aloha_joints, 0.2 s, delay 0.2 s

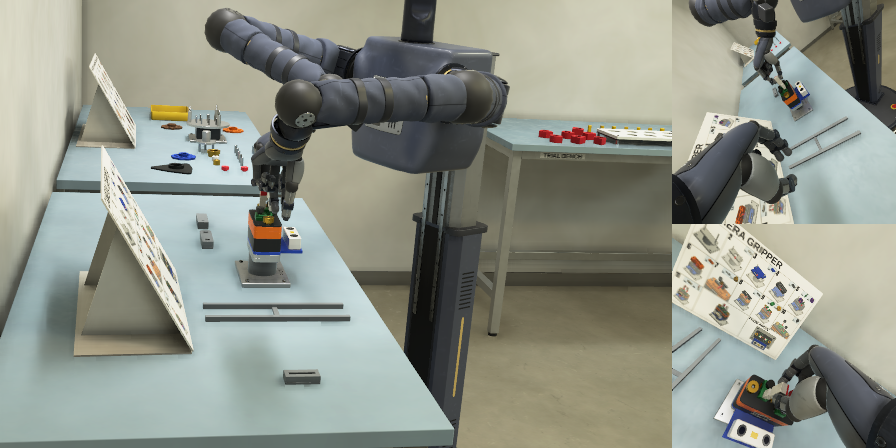R joints 106 6 -104 118 72 -100 141, 420 14 1052, 4 2 -100, 87 -49 2, 3, tips 15 34 124, 17 59 125, 7 45 63, -10 43 56, -22 42 51. L joints 101 42 -106 56 138 -92 -98, 582 291 1088, 0 0 -100, 34 94 0, 26, tips 14 -26 124, 24 -67 125, 6 -67 125, -10 -40 66, -22 -39 60. Torso joints 751. Base. Camera 1465 1550 1490, -60 -76 -27, -79 60 8
[1.758, 0.736, -1.848, 0.979, 2.411, -1.609, -1.705, 0.27, 0.014, -0.026, 0.124, 0.024, -0.067, 0.125, 0.006, -0.067, 0.125, -0.010, -0.040, 0.066, -0.022, -0.039, 0.060, 1.846, 0.103, -1.814, 2.053, 1.264, -1.748, 2.456, 0.04, 0.015, 0.034, 0.124, 0.017, 0.059, 0.125, 0.007, 0.045, 0.063, -0.010, 0.043, 0.056, -0.022, 0.042, 0.051, 0.751, 0.000, 0.000, 0.000]

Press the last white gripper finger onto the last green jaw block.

[1.757, 0.734, -1.848, 0.977, 2.411, -1.610, -1.706, 0.27, 0.014, -0.026, 0.124, 0.024, -0.067, 0.125, 0.006, -0.067, 0.125, -0.010, -0.040, 0.066, -0.021, -0.039, 0.060, 1.836, 0.112, -1.815, 2.022, 1.283, -1.746, 2.435, 0.00, 0.016, 0.048, 0.120, 0.019, 0.045, 0.119, 0.007, 0.045, 0.063, -0.010, 0.043, 0.056, -0.021, 0.041, 0.051, 0.751, 0.000, 0.000, 0.000]
